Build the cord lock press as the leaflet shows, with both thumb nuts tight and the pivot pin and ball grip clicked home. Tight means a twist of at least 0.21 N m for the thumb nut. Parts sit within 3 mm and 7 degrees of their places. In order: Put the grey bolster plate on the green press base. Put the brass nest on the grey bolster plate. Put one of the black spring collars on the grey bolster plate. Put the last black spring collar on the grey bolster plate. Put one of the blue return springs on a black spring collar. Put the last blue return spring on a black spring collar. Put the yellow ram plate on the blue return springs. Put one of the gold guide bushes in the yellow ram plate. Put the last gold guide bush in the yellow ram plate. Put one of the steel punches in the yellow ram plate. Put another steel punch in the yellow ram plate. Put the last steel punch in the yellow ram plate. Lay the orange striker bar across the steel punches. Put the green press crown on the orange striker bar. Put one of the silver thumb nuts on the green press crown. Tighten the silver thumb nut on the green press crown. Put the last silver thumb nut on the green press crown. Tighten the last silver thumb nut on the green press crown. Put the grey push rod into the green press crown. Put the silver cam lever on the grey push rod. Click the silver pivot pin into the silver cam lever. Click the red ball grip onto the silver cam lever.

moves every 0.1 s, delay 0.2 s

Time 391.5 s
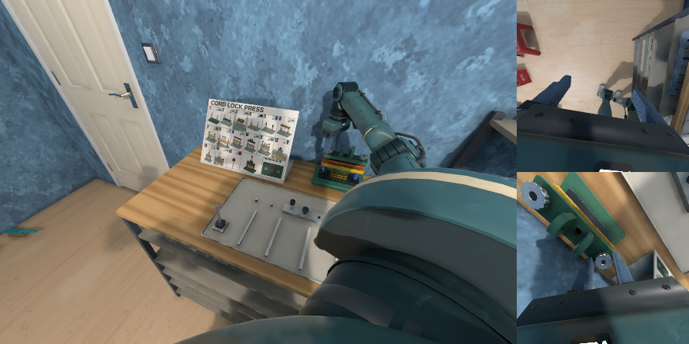C538 R567596411499600501422500437034e576558336 L388573241490599511563498577109e383535163 E458538

R500500500500454500500
R500499500500449500500
R500499500500448500500
R500500500500448500500
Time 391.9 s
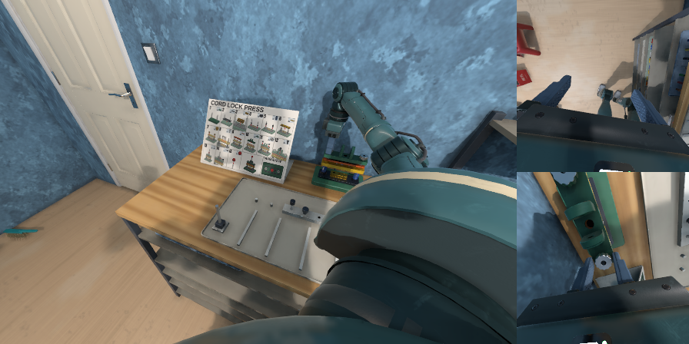C538 R567596409499600500460500408034e577557336 L388573241490599511563498577109e383535163 E458538

R500501500500448500500
R500501500500447500500
R500500500500447500500
R500500500500448500500
